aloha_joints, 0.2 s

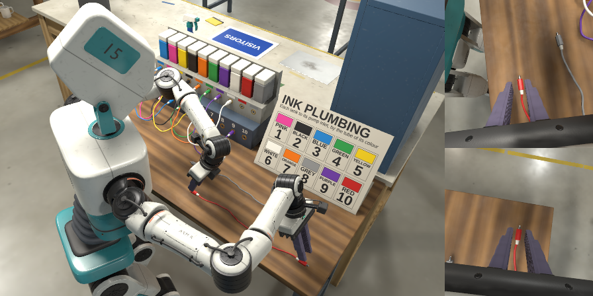R joints 112 70 -112 103 -105 90 -81, 472 -477 58, 14 -35 -93, -92 -39 0, 24. L joints 106 -17 -101 77 -63 99 22, 309 -75 57, -13 35 -93, 93 36 0, 24. Torso joints 328. Base. Camera -88 -870 1071, 39 62 -69, 86 -51 3
[1.853, -0.300, -1.763, 1.350, -1.098, 1.726, 0.386, 0.19, 1.952, 1.219, -1.959, 1.791, -1.831, 1.575, -1.413, 0.19, 0.328, 0.000, 0.000, 0.000]

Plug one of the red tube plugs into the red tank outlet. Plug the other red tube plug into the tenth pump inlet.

[1.849, -0.301, -1.767, 1.347, -1.100, 1.723, 0.387, 0.19, 1.944, 1.219, -1.961, 1.792, -1.836, 1.567, -1.410, 0.19, 0.328, 0.000, 0.000, 0.000]
